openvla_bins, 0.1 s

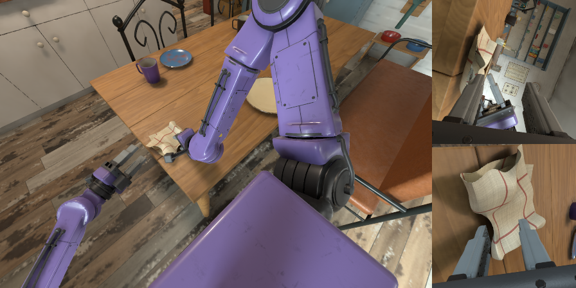R -131 -9 648, -51 -9 86, -46 -81 -36, 39. L -259 35 574, 50 -70 51, -12 -64 -76, 51. Camera 1334, 0 -55 -84

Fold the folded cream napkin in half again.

129 128 127 118 135 124 106 132 132 126 128 128 128 137
